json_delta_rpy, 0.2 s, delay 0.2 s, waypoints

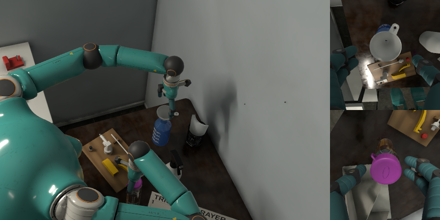R 309 -161 874, 0 0 -100, 85 53 0, 64, tips 0 -41 146, 12 40 147, -12 40 147. L 584 11 951, 1 -1 -100, -37 -93 0, 92, tips 0 55 146, 12 -54 147, -12 -54 147. Base. Camera -138 -643 2300, 42 39 -82, 78 -62 11

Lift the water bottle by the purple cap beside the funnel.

{"right": {"position": {"x": 0.2, "y": -0.1, "z": 0.4}, "rotation": {"roll": 0.1, "pitch": -0.3, "yaw": 0.0}, "grip": 0.38, "thumb": {"thumb_x": 0.0, "thumb_y": 8.1, "thumb_z": 0.0}, "index": {"index_x": 0.0, "index_y": -8.2, "index_z": 0.0}, "middle": {"middle_x": 0.0, "middle_y": -8.1, "middle_z": 0.0}}, "left": {"position": {"x": 0.3, "y": 0.2, "z": -0.6}, "rotation": {"roll": -0.2, "pitch": 0.5, "yaw": -0.5}, "thumb": {"thumb_x": 0.0, "thumb_y": 0.3, "thumb_z": 0.0}, "index": {"index_x": 0.0, "index_y": -0.4, "index_z": 0.0}, "middle": {"middle_x": 0.0, "middle_y": -0.4, "middle_z": 0.0}}, "base": {"forward": -0.4, "left": -0.5, "turn_left": 0.0}}
